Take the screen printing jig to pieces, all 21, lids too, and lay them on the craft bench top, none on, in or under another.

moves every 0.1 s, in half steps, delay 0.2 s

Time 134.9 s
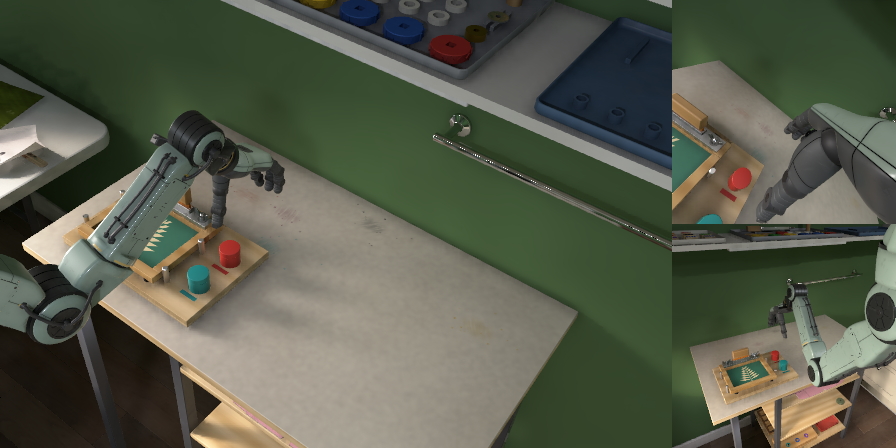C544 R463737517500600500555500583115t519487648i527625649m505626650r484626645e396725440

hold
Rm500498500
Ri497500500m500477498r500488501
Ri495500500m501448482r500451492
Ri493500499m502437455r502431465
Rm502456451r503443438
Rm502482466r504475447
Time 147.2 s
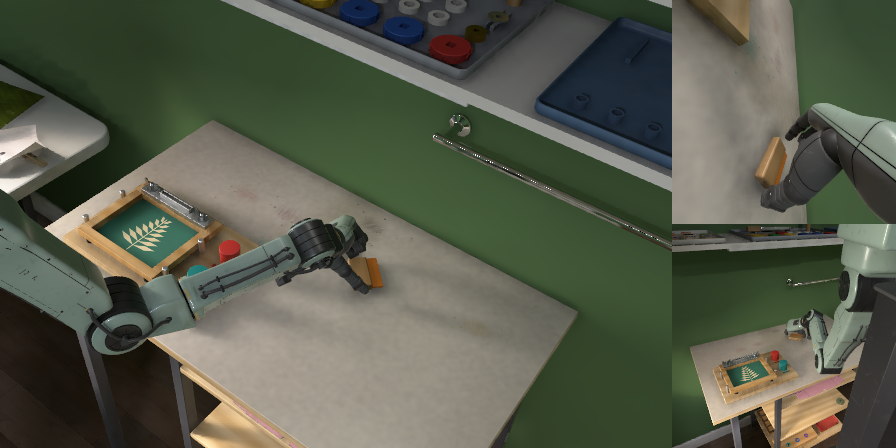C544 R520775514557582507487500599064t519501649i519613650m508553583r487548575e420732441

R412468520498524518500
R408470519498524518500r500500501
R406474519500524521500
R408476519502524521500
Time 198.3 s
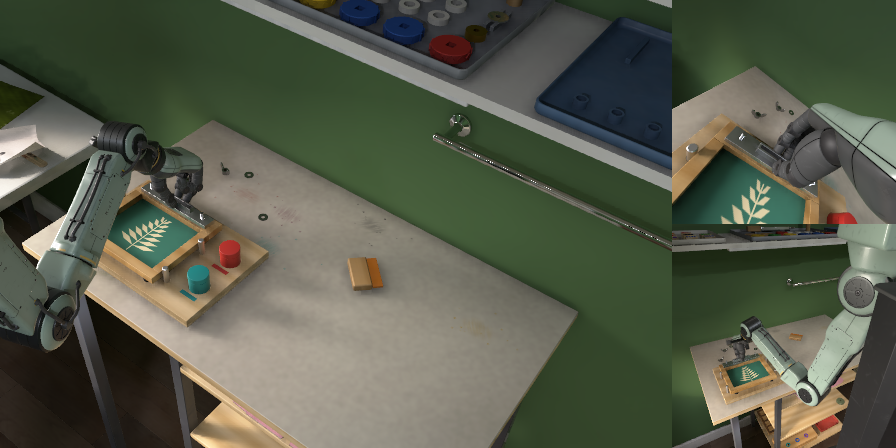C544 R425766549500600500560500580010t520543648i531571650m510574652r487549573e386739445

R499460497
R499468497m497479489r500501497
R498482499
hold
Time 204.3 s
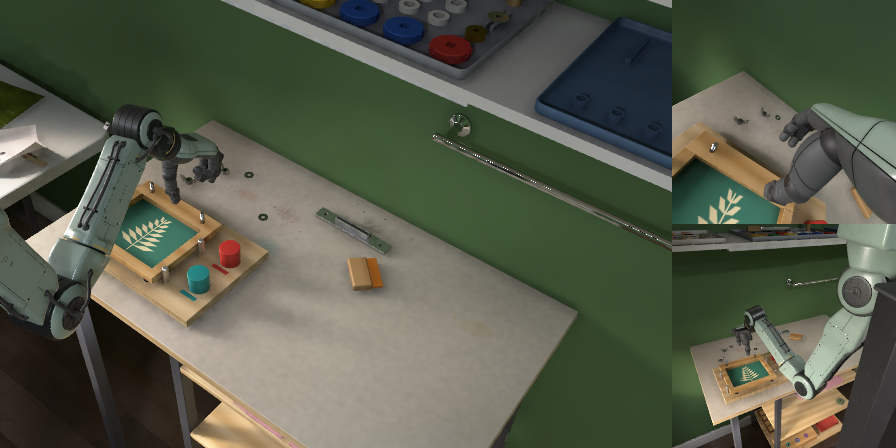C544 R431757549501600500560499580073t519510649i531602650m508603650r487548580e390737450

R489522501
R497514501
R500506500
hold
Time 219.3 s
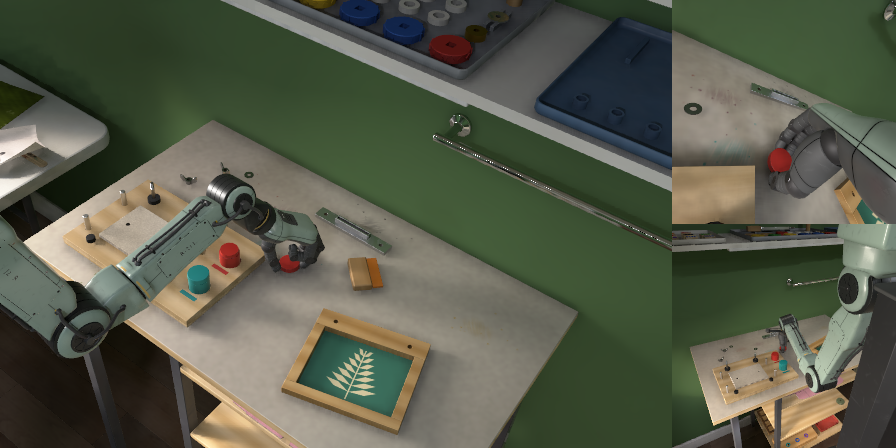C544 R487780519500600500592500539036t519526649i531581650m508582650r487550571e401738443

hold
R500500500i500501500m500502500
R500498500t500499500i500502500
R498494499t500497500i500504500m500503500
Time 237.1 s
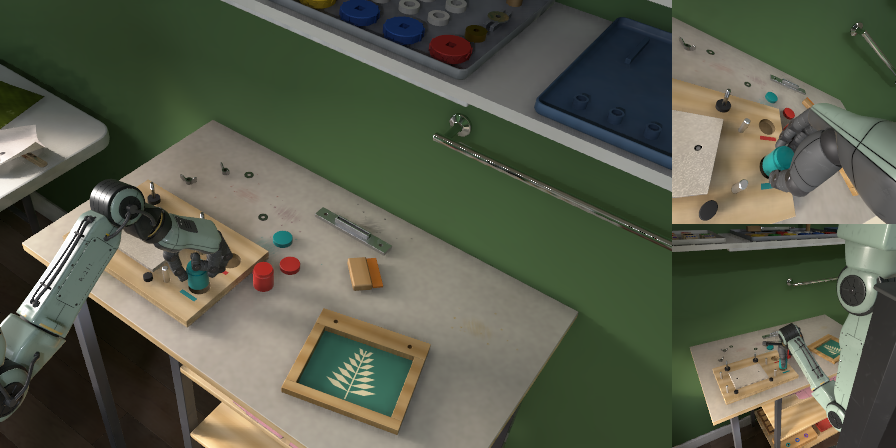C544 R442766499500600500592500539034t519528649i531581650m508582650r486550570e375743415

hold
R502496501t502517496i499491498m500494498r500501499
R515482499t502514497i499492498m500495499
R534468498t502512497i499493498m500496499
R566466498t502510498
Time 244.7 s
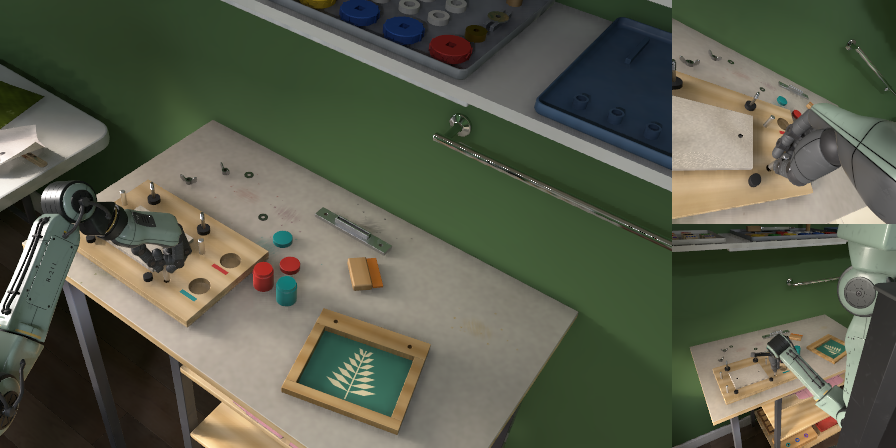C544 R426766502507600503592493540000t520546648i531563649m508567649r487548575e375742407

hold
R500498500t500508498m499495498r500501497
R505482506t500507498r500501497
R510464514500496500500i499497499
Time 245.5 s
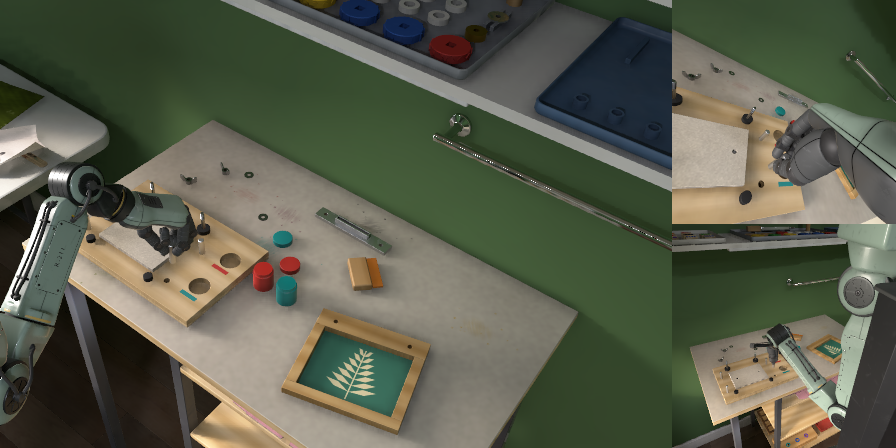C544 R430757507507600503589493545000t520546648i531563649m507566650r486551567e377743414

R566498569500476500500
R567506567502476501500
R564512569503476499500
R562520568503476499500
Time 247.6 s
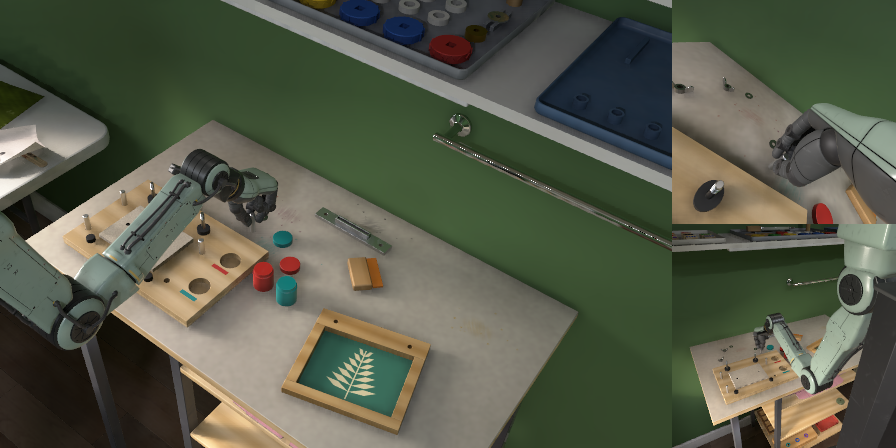C544 R465773544504600506560493580002t520544648i531564650m507568649r486552567e398737446

R501478503t500495500i500506500m500505500r500500501
R499462497t500492500i500514500m500510500r500498505
R481456479i500511500m501508500r500499506
R458460460i500505500m501503500r500499506
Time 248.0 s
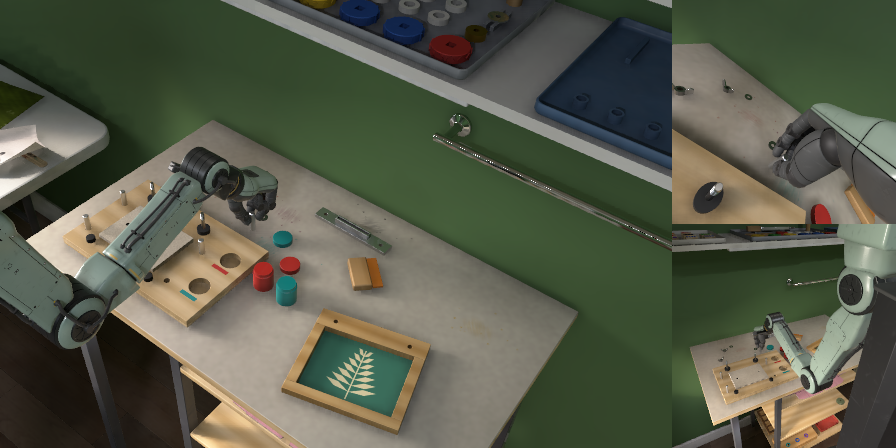C544 R465770544504600506560493580007t520542648i531567649m507570649r486552567e398737447

R438466443r500499506
R429472431r500499505
R427480431r500499504
R431490434
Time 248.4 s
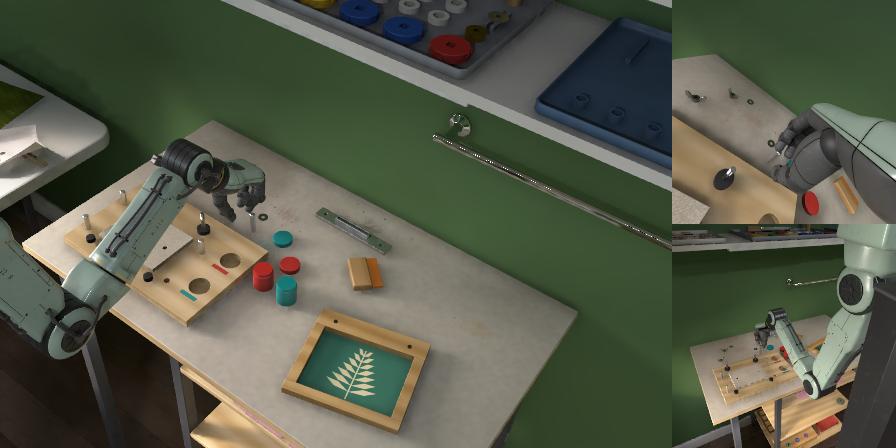C544 R457761536505600506560492579022t520536648i531577650m508577649r487550575e393739441

R448508452
R469524473
R487526489
R496518499r500500501
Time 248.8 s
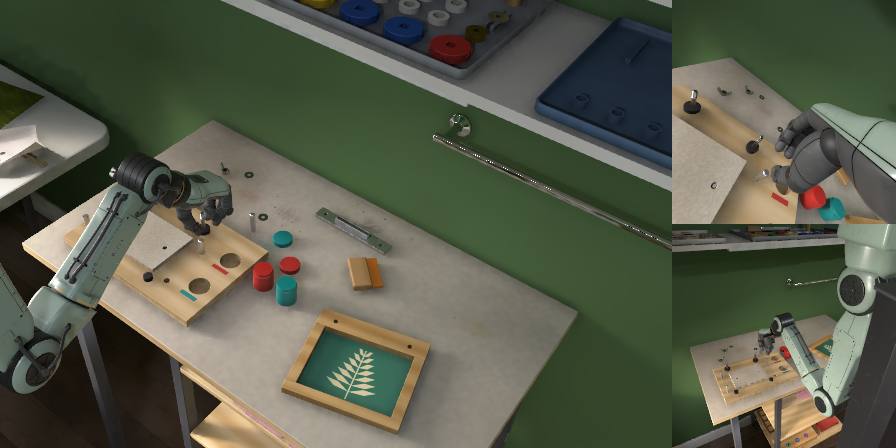C544 R442759523505600506560492579022t520536648i531577649m508576649r487549579e383742427

R500510500
hold
hold
hold
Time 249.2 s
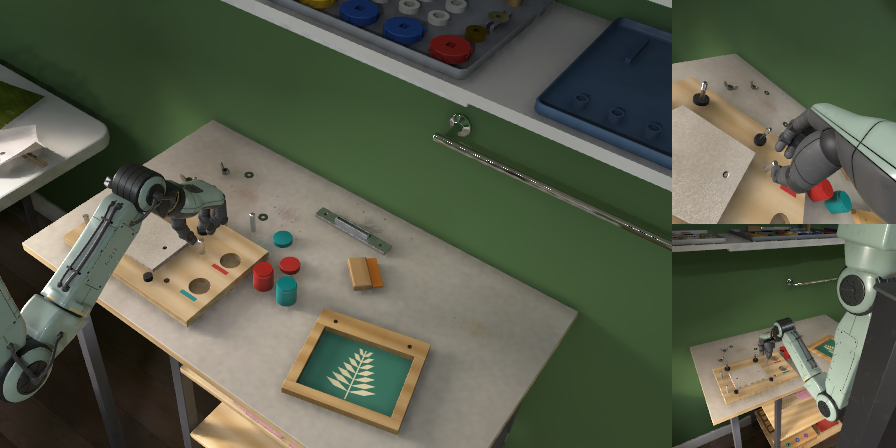C544 R441763521505600506560493580022t520536648i531577649m508576649r487549580e382743425

R500500500
hold
R500502500
R500516500500498500500t500504500i500496500m500496500
R498528499
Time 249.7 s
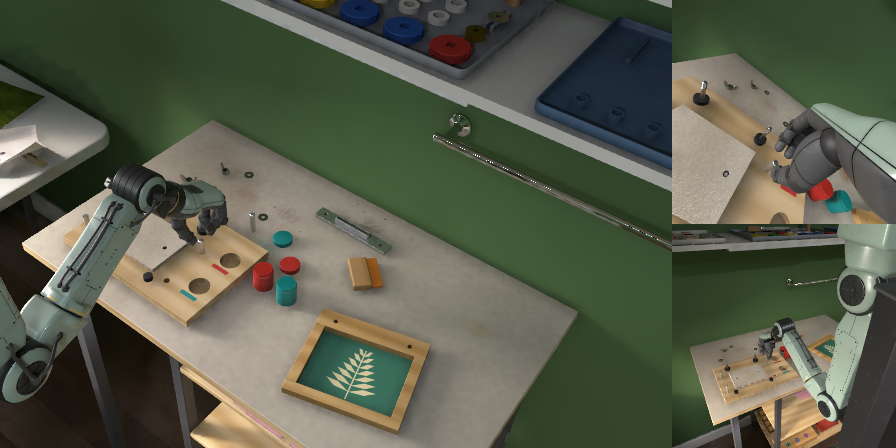C544 R441763521504600506560493580022t520536648i531577649m508576649r487549580e382743425

R498530499i500496500m500496500
R502526501t500503500i500496500m500496500
R502518501i500496500m500496500
R500510500t499503500i499496500m500496500
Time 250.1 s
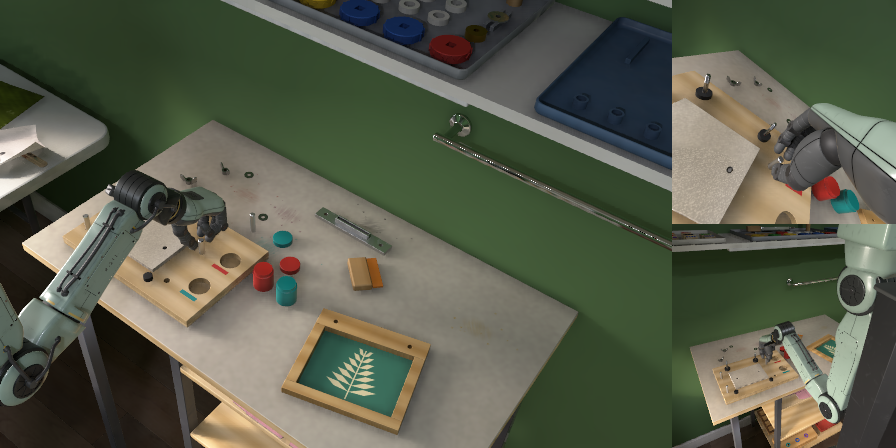C544 R440768521504600505559493580014t520539648i531573650m508572649r487549580e381743423

R500504500t499503500i499496500m500496500
Rt500503500i500496500m500496500
Rt500503500i500496500m500496500
R500498500t501500500i500501500m499500500
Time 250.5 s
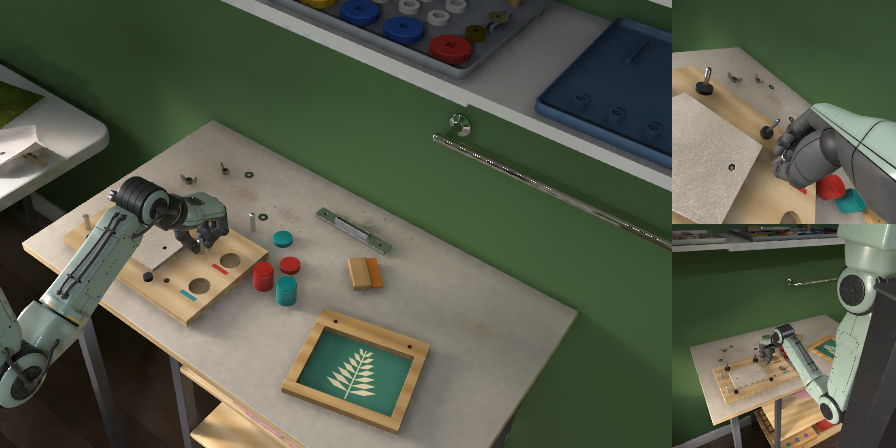C544 R441771521504600505559493580006t519542648i531568650m508567649r487549580e380743422

R500492500t501504499i499499499m500499499r500500499
R500484500t501509497i499497498m500497498r500500496
R500474500t501511497i499495498m500496498
R501470498r500500496
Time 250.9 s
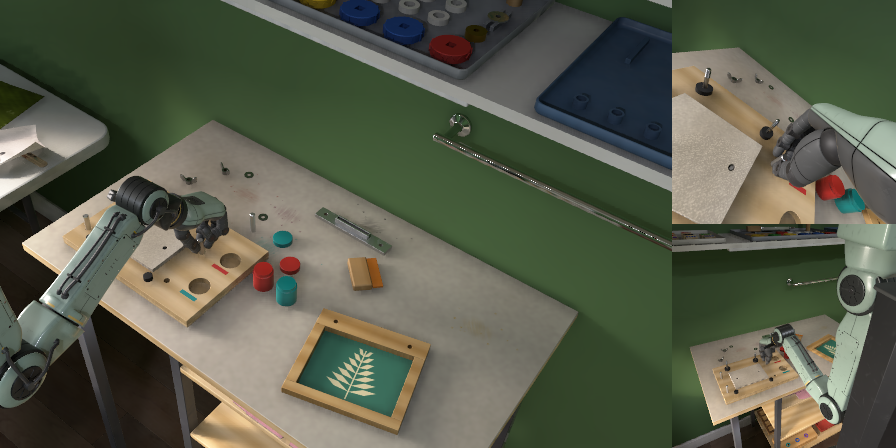C544 R441770521504600506560493580004t520543649i531567650m508566650r487549580e380743422

R500480500t500509497i499495498m499495498r500500497
Ri499494498r500500497
Rr500501497
Rr500501497
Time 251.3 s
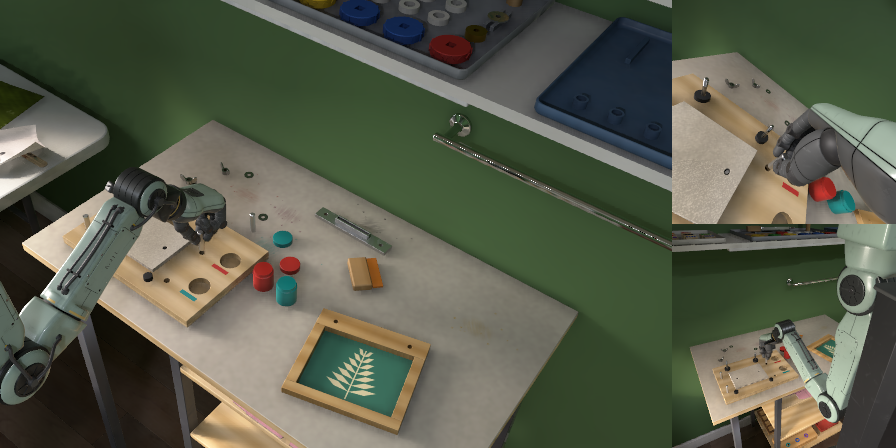C544 R441765521504600506560493580001t520546648i531566649m508565649r487549575e381743424

R502496501
R502478501t500507498i499495499m500498499r500501497
R500456506t500506498r500501497
R499436523
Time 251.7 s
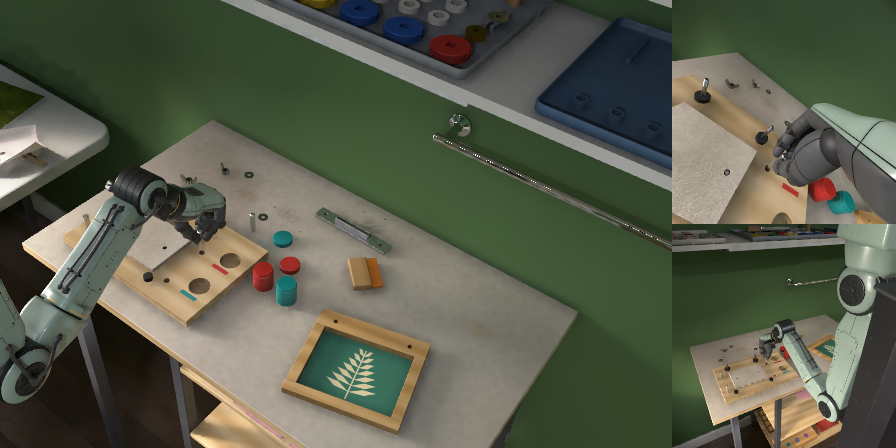C544 R441765521504600506559493580000t520546648i531566649m507564649r487550571e381743424

R500426540t500505498i499496498r500501498
R503448564
R505480583i499497499m500499500
R506512588m500498499
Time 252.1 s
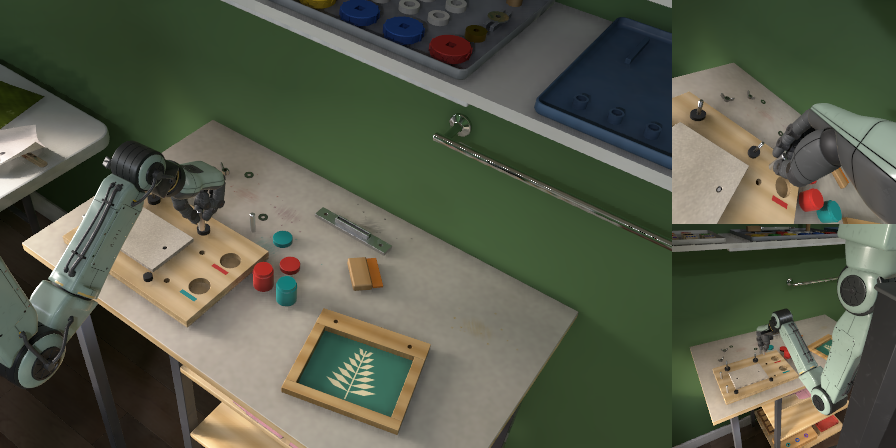C544 R441752526505600506560493580001t519545648i531565650m508564649r486551568e386742433

R504536587t501506499
R504556581t501505499
R506566575
R503568562
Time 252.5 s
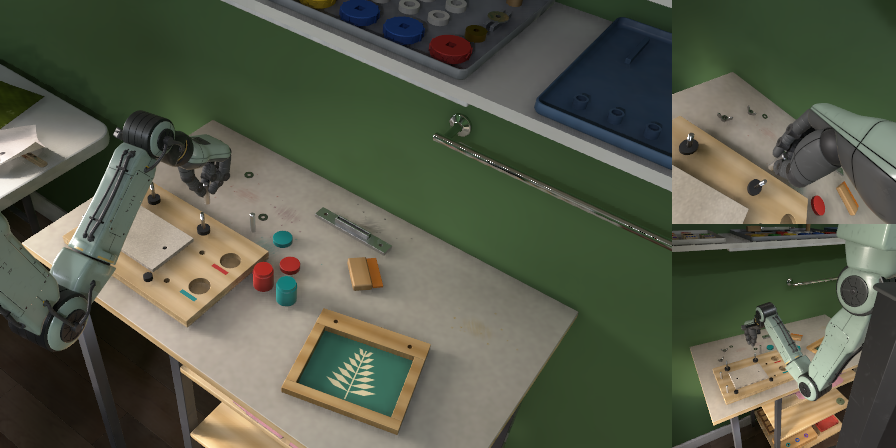C544 R442753545504600505560494580001t519545648i531566650m508564649r486552567e392738447

R504562547503502499500
R502550528
R499534510
R500522500
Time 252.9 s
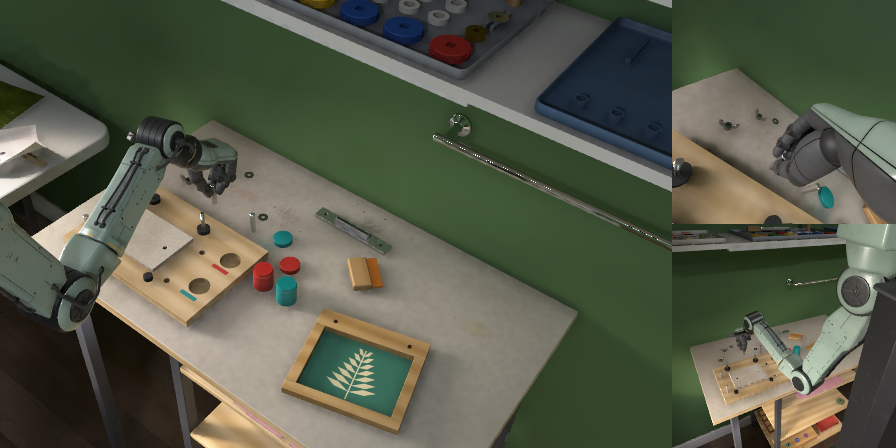C544 R443767559504600504560494580001t520545648i531566650m508564649r486552567e393736454

R501514498
hold
hold
hold
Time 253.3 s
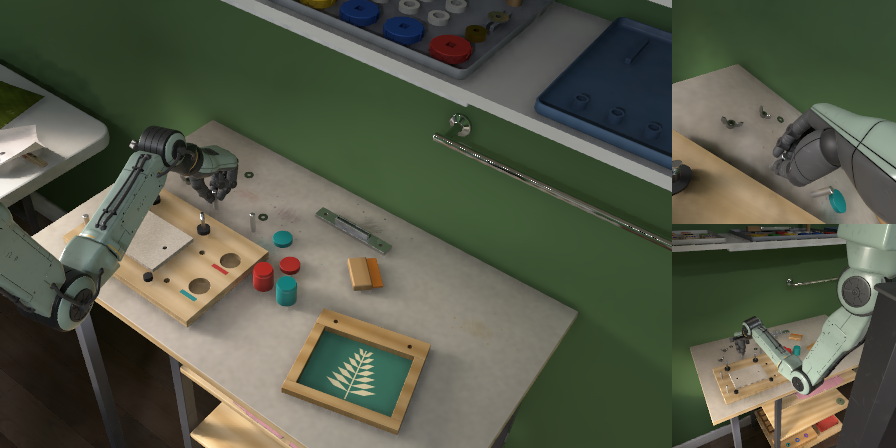C544 R443773561504600505560493580001t520545648i531566650m508564649r486552567e393736454

Rt500504499i499497499
R500498500t500501500i500499500m500499500
Rt500499500i500501500m500501500
R500498500
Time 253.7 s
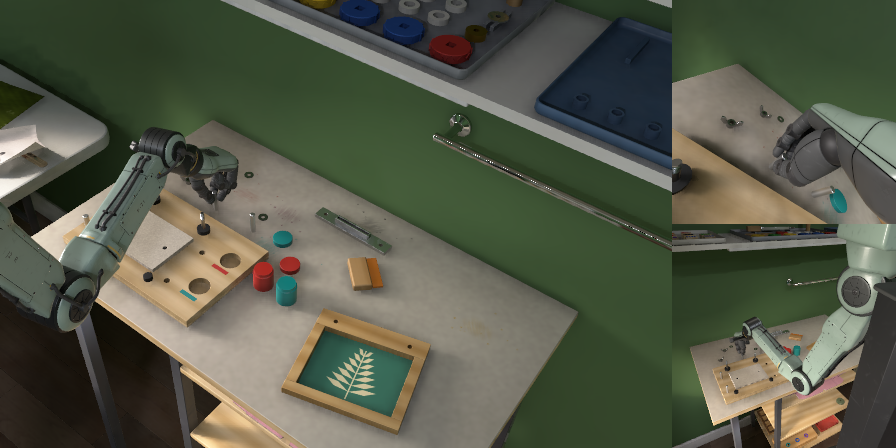C544 R443773561505600505560493580001t520545648i531566650m508564649r486552567e393736453

R500498500t500499500i500501500m500501500
R500494500t500499500i500501500m500502500
R498476499t500497500i500503500m500504500
R490458497t500493500i500509500m500510500r500499504
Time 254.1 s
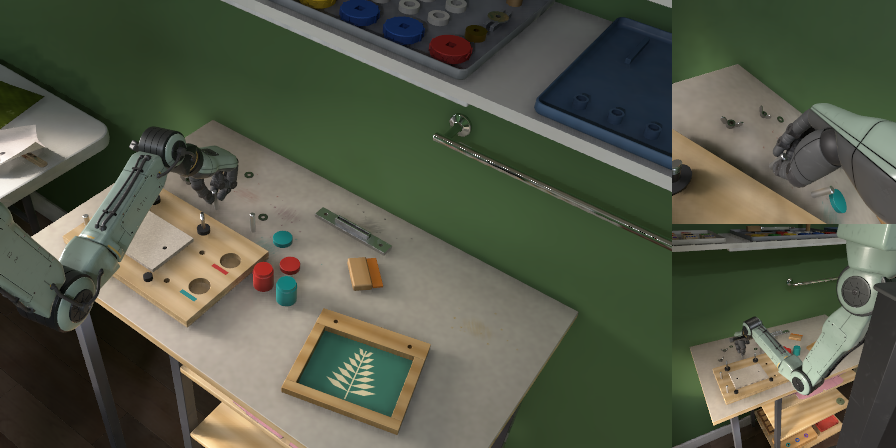C544 R443772561505600505560493580004t520544648i531568650m507565649r486552567e393736453

R466456495t500492500m500510500r500498506
R437466495t500495501m501507501r500499506
R412474493r500499507
R400476491r500499506
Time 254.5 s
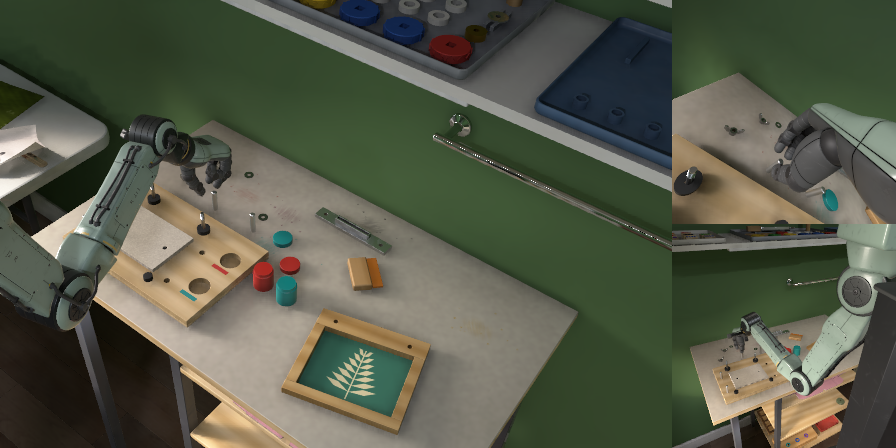C544 R438764560505600506560493579020t519536648i531576650m508576649r487550572e392736454

R395482488r500499505
R393486487
R394492490
R399496493499498502500
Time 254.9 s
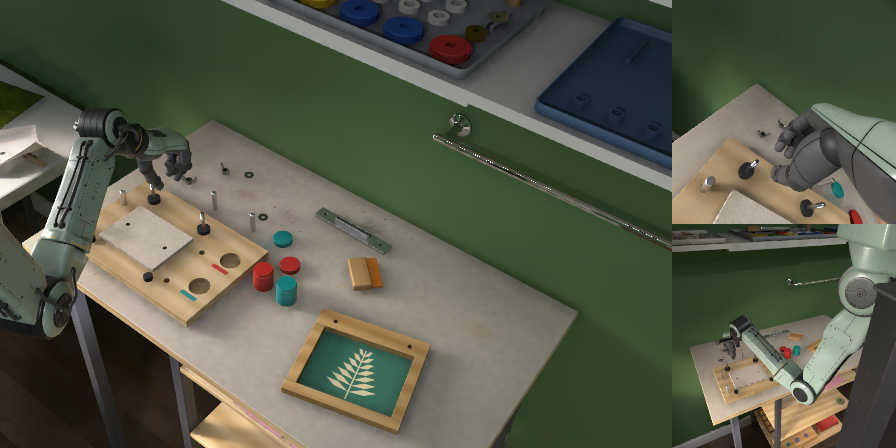C544 R415759558505600506560492579022t519535649i531577650m508577650r487549579e385738450

R420508494
R447520496
R475524498
R494518500
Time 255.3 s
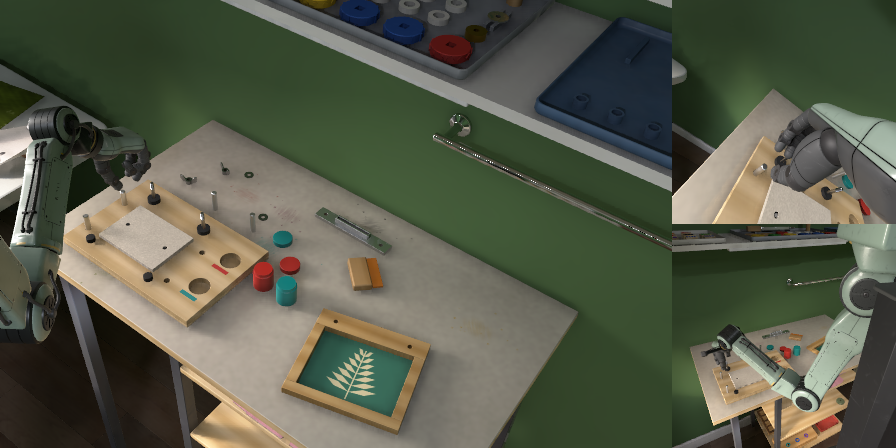C544 R396760556505600506560492580022t519535649i531577650m508577650r487549580e379739447

R499510502
R499506502
R500502500
hold
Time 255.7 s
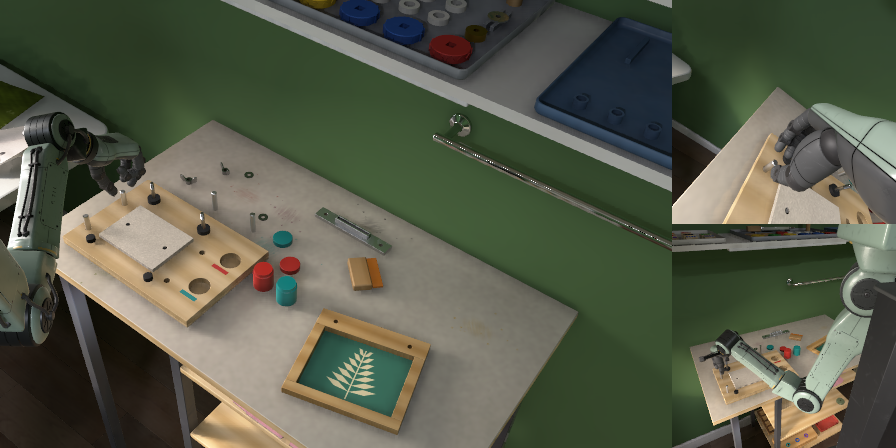C544 R394763556504600506560493580022t519535649i531577650m508577650r487549580e378739446

hold
R500516500t500505500i500496500m500496500
R499530502t500507500i500494500m500495500
R499530502t500507500i500494500m500495500
R499524502t500506500i499494500m500495500
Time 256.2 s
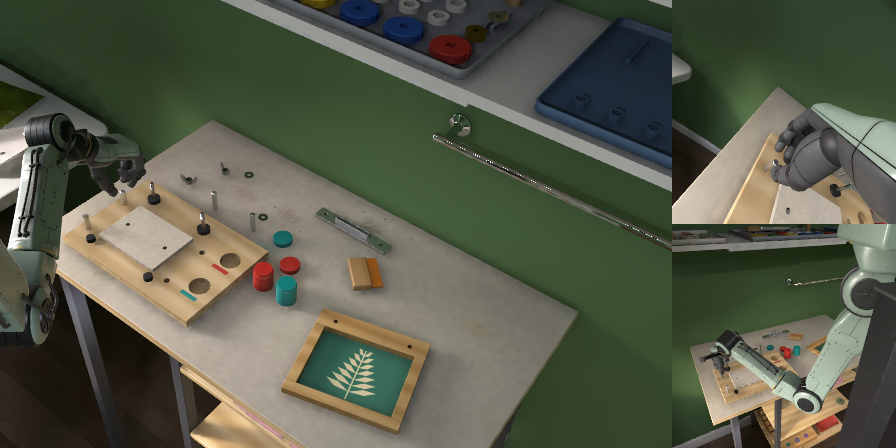C544 R394765556504600506560493580020t519536649i531576650m508576650r487549580e378740445

R499516502t500506500i499494500m500495500
R500510500t500506500i500494500m500495500
Rt500502499m500499499
R500502500t500506498i500498499m499498499r500500499
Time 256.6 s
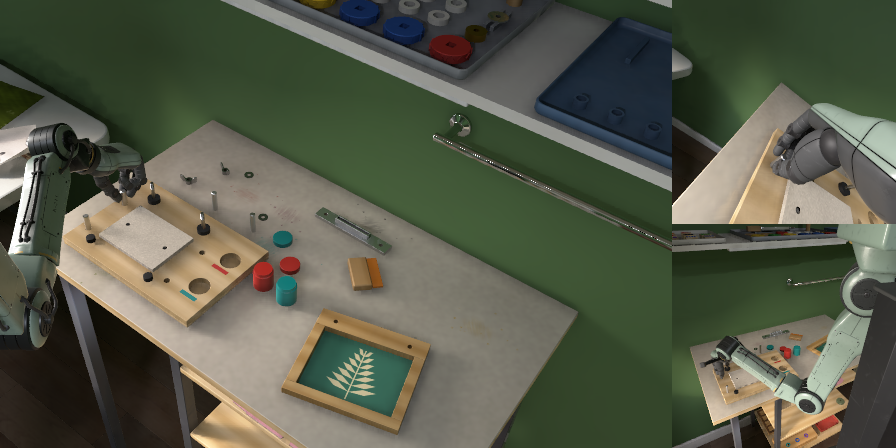C544 R394770557504600505560493580005t520545649i531568651m508569650r487549580e378740444

Rt501510496i499497498m499496498r500500496
R500498500t501513495i498496497m499494497
R500492500i498495498r500500496
R500482500i499494498m500495498r500500497
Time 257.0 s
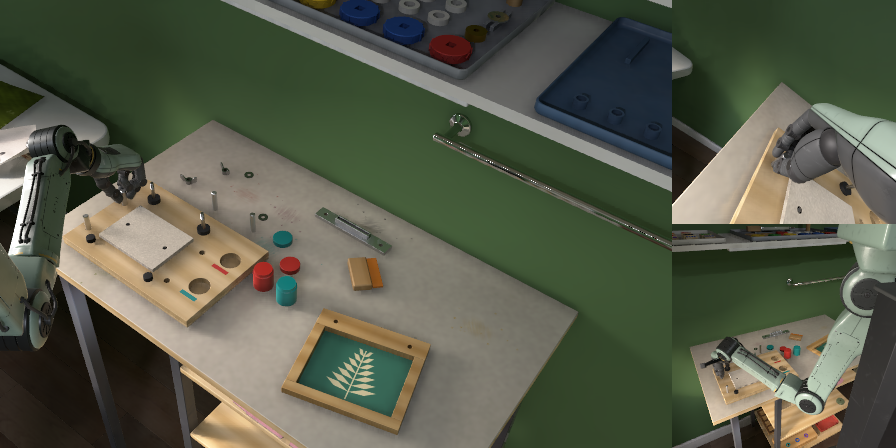C544 R394771557504600506560493580001t519547649i531566650m508568650r487549578e378740444

R500472500t501511497r500500497
R500470500r500501497
R500480500
Rr500501497
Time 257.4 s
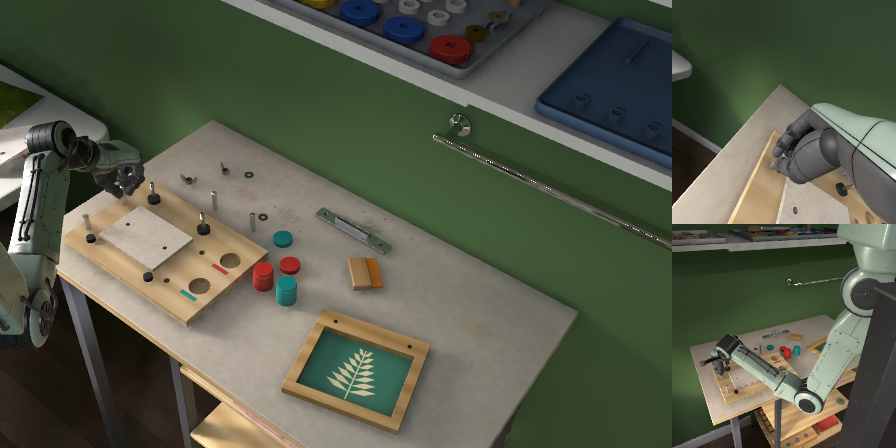C544 R394767557504600506560493580000t519548648i531565650m508568649r487549573e378740445

hold
Rr500501497
R501498503
R510492516t501509497i498496499m500495498r500501498
